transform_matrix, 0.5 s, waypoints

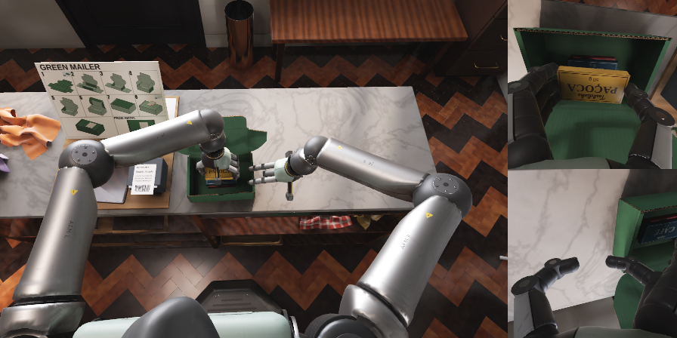R 549 -208 965, 20 21 -96, -4 98 21, 33, tips 0 -26 129, 23 102 129, 0 24 130, -23 102 129. L 570 -6 982, 0 0 -100, -1 100 0, 89, tips 0 54 146, 23 -53 147, 0 -53 147, -23 -53 147. Base. Camera 156 -100 1940, 40 -2 -92, -4 -100 1
right matrix: -0.978 -0.041 0.203 0.549 0.003 0.977 0.212 -0.208 -0.207 0.208 -0.956 0.965; gripper: 0.033; thumb: 0.000 -0.026 0.129; index: 0.023 0.102 0.129; middle: 0.000 0.024 0.130; ring: -0.023 0.102 0.129
left matrix: -1.000 -0.006 -0.002 0.570 -0.007 1.000 0.004 -0.006 0.002 0.004 -1.000 0.982; gripper: 0.089; thumb: 0.000 0.054 0.146; index: 0.023 -0.053 0.147; middle: 0.000 -0.053 0.147; ring: -0.023 -0.053 0.147
base: 0.000 0.000 0.000

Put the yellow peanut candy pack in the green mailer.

right matrix: -0.978 -0.041 0.204 0.550 0.003 0.977 0.211 -0.208 -0.208 0.207 -0.956 0.966; middle: 0.000 0.024 0.131; ring: -0.023 0.102 0.130
left matrix: -1.000 -0.017 -0.003 0.580 -0.017 1.000 0.003 -0.008 0.003 0.003 -1.000 0.913; gripper: 0.075; thumb: 0.000 0.032 0.145; index: 0.023 -0.043 0.148; middle: 0.000 -0.039 0.147; ring: -0.023 -0.041 0.147
